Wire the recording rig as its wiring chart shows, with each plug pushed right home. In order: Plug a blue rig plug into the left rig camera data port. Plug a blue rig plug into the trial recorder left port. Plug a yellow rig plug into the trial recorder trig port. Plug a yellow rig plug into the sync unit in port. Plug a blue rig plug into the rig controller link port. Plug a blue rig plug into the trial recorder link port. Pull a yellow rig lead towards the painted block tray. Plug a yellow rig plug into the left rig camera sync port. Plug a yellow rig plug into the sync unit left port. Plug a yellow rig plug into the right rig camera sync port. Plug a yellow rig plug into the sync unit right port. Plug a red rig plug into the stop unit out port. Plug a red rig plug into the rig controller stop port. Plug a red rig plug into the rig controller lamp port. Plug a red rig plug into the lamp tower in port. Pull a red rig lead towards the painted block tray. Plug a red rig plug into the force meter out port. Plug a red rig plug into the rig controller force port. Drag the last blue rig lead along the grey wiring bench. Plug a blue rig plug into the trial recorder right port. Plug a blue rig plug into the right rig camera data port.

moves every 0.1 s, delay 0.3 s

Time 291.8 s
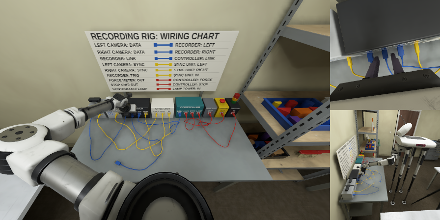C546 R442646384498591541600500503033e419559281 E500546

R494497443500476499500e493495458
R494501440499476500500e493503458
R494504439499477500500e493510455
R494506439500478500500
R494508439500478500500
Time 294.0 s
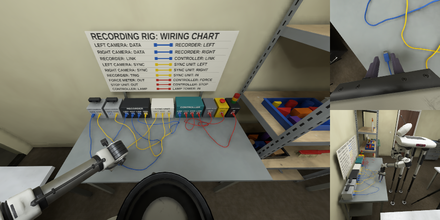C546 R435655307463591518543500590033e415561226 E500546

R501519500499498499500
R500516500
R500512500e498507502
R501506500e499502503
hold
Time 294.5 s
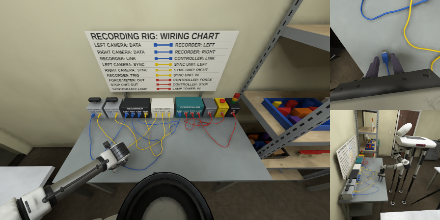C546 R435663307464592515540500592033e414568228 E500546

hold
hold
hold
R500500500500500500467
hold
hold
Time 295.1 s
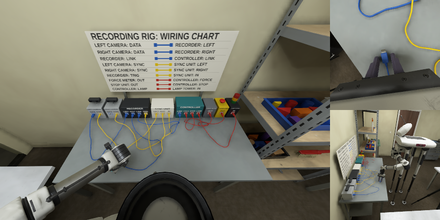C546 R436665307464592516540500592033e414570229 E500546

hold
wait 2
R500499500
R499491501
R498482504
R495474510500504500500
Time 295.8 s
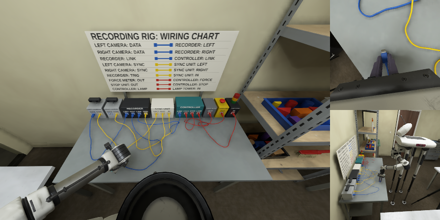C546 R436665307464592516540500592016e414570229 E500546

R491469518500508500500e503470501
R485469529500515500500e504469506
R481473538500520500500e504473511
R478479545501522500500e502481513
R476483548501522500500e500488516
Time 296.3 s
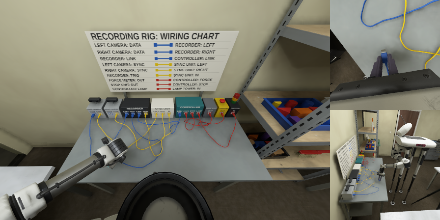C546 R433655311465592517545500589016e415562229 E500546

R474487549501522500500e499493521
R474491550501522501500
R473495550501521501500
R473498550500521500500
R473501549500522500500e496514531
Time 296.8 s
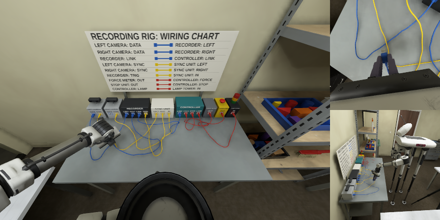C546 R422645333474592529574500567016e415552237 E500546

R473504548501522501500e496520531
R475508544501522501500e496527528
R478511540501522500500e497532529
R482513535500520500500e500529527
R486514531500517500500e502527526
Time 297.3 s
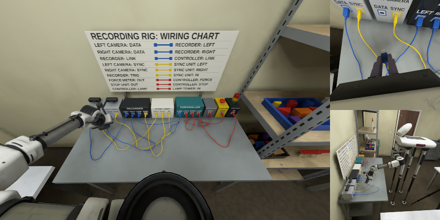C546 R408644358486592538594500534016e413558252 E500546

R491513526500512501500
R493512522500507501500
R497510517501503500500
R498507512
hold
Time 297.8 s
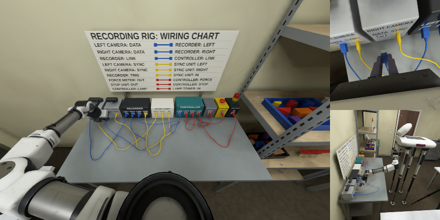C546 R400650376499591540600500503016e413573266 E500546

R500501502500500501500
hold
hold
hold
hold
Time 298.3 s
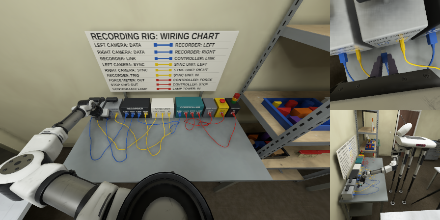C546 R399653382500591541600500500016e414577271 E500546

hold
R501499502
R502499504499500500500
R503500505
R502500505499501500500
R502500505
R501500505
R500500505
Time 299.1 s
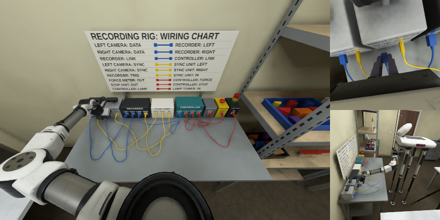C546 R399653383500591540600500500016e415577273 E500546

R500500505
R500500505
R500500506
R500500507
R501500508
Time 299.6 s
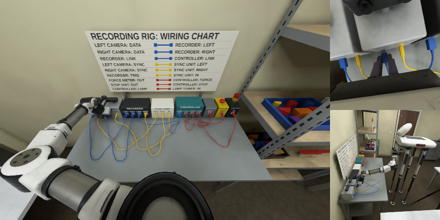C546 R400653385500592540600500499016e416577276 E500546

R500500510e503498507
R500500510
R500500510
R501500506
R501500503
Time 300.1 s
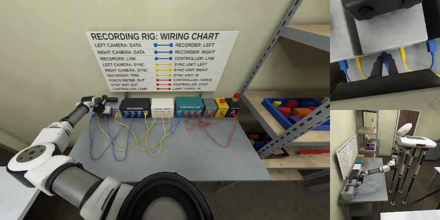C546 R400653387500592539600500499016e416578279 E500546

R501500501
R501500500
hold
hold
R501500501500500500520
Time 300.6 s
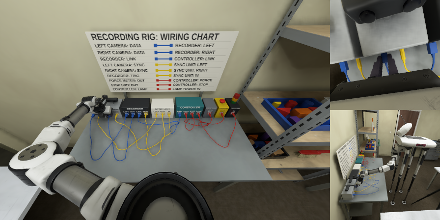C546 R400654388500592539600500500016e417578278 E500546

hold
hold
hold
hold
hold
R499493497
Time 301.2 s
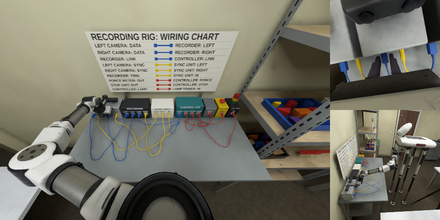C546 R400654388499592540600501500031e417577278 E500546

R499483493
R495472485
R489467475e493481473
R479468466501500499500e492482467
R469475461e493489463
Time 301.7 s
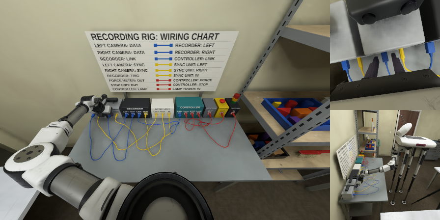C546 R400651387500592540600501500036e416576277 E500546

R463481462e495495467
R463486467e497497476
R468488474
R474489480
R481491484
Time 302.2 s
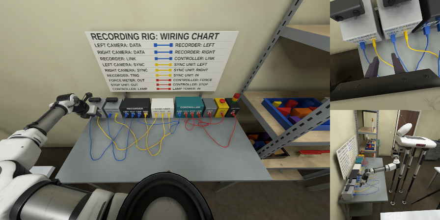C546 R388636371500591541600500500036e412569261 E500546

R487492489
R493495493
R497498497
hold
hold
